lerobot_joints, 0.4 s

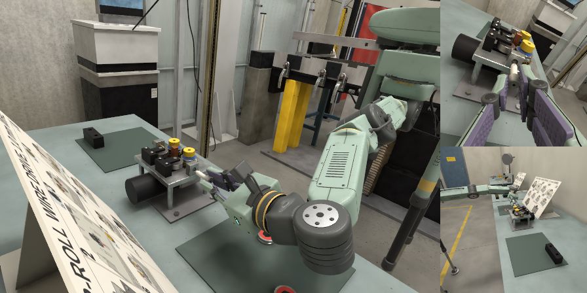R joints -5 97 -132 25 -119 112 81, 913 -69 97, -4 -97 -23, -91 -6 42, 13. Torso joints 618. Base. Camera 1205 274 390, -60 -68 -43, -78 63 9
{"j1.pos": -4.5, "j2.pos": 96.6, "j3.pos": -132.2, "j4.pos": 24.7, "j5.pos": -119.3, "j6.pos": 111.6, "j7.pos": 81.2, "grip.pos": 11, "t1.pos": 618.1, "forward.pos": 0.0, "left.pos": 0.0, "turn_left.pos": 0.0}

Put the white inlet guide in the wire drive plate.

{"j1.pos": -2.7, "j2.pos": 97.2, "j3.pos": -132.1, "j4.pos": 26.6, "j5.pos": -119.2, "j6.pos": 111.5, "j7.pos": 82.0, "grip.pos": 0, "t1.pos": 618.1, "forward.pos": 0.2, "left.pos": -0.1, "turn_left.pos": 0.0}
